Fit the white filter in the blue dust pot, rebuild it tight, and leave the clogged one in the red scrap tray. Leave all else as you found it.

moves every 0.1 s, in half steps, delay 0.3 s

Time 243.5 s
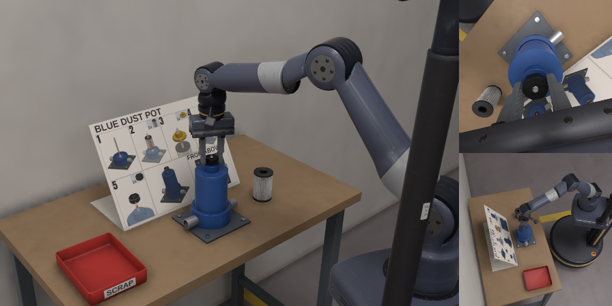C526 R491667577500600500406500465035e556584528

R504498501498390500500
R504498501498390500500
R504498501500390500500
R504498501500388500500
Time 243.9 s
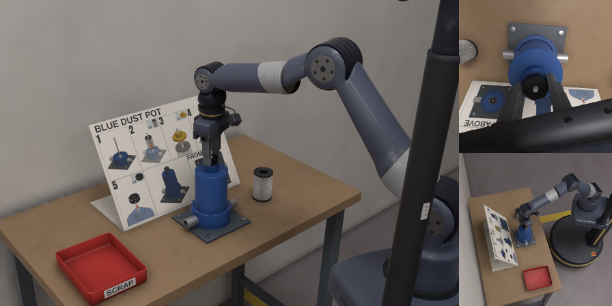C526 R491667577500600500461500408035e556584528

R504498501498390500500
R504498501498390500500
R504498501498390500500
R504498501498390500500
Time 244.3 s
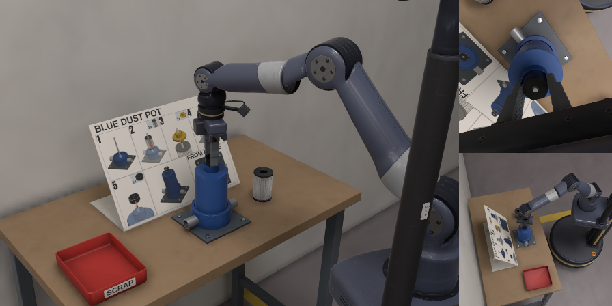C526 R491667577500600500541500409035e556584528

R504498501498390500500
R504498501500390500500
R504498501500390500500
R504498501500390500500
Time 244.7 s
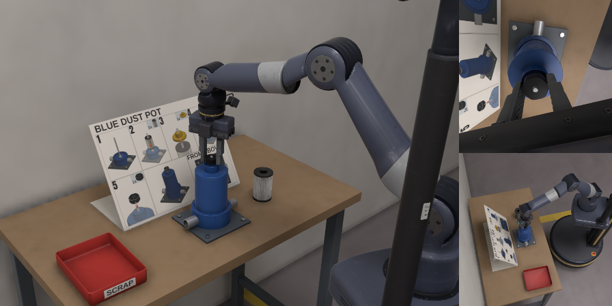C526 R491667577500600500595500468035e556584528

R504498501500402500500
R504498501500442500500
R504498501500478500500
hold
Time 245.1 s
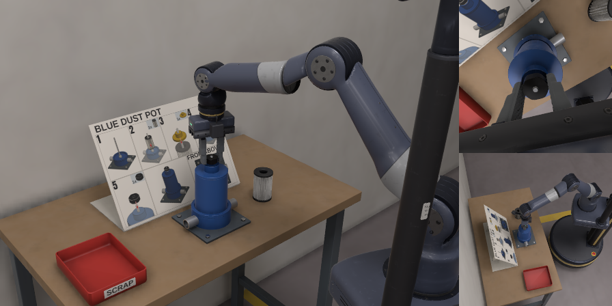C526 R491667577500600500589500546035e556584528

hold
R504498501500500500510
hold
hold
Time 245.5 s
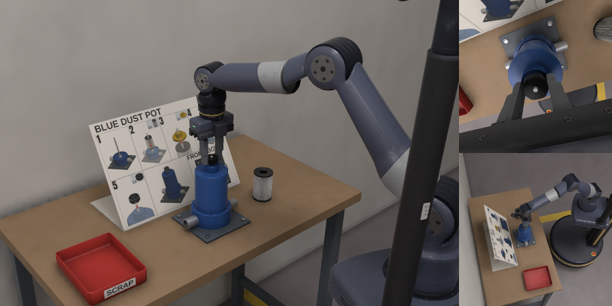C526 R491667577500600500579500561035e556584528

hold
R502498498500510500500
R502498498500550500500
R502498498500588500500
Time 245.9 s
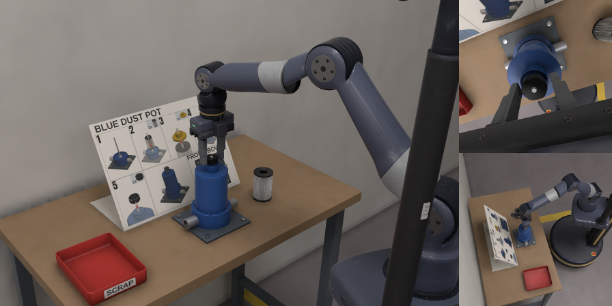C526 R491667577500600500579500561045e556584528

R502498498500606500500
R502498500500608500500
R502498500500610500500
R502498498500608500500
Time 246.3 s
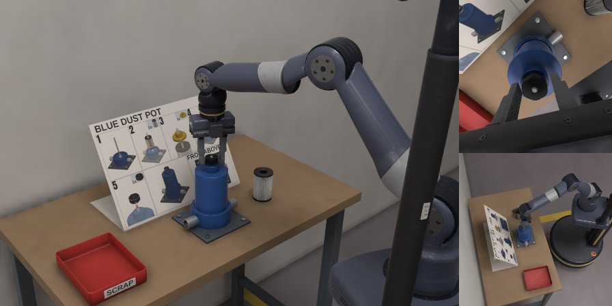C526 R491667577500600500598500520045e556584528

R502498498500608500500
R502498498500608498500
R502498498500610498500
R502498498502608500500
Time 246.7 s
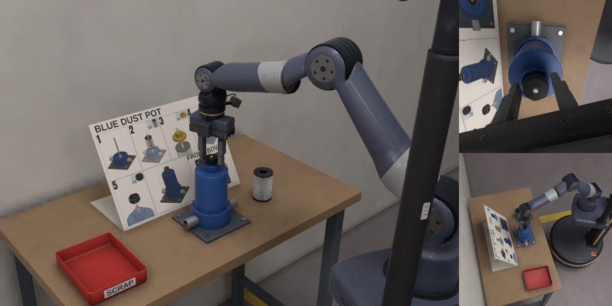C526 R491667577500600500582500442045e556584529

R502498498502608500500
R502498498500610500500
R502498500500608500500
R502498500500608500500
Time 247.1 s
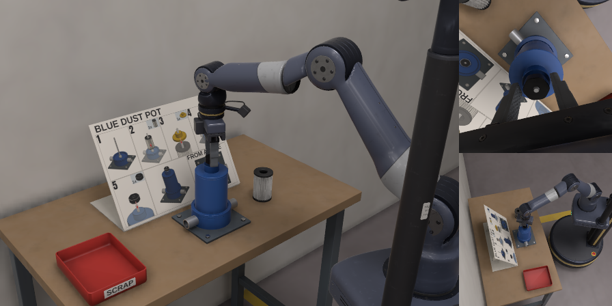C526 R491667577500600500514500401045e556584528

R502498498500608500500
R502498498500608500500
R502498498502608500500
R502498498502608500500
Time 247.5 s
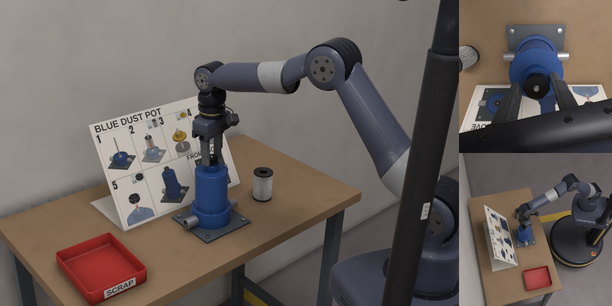C526 R491667577500600500437500422045e555584529

R502498498500610500500
R504498499500608500500
R504498501500608500500
R502498498500608500500
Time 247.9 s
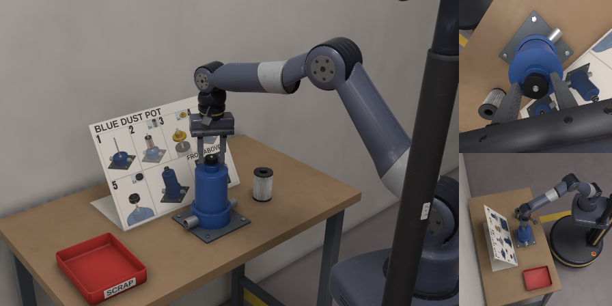C526 R491667577500600500400500493045e556584528

R502498498500608500500
R502498498502606500500
R502498500502610500500
R502498498500608500500
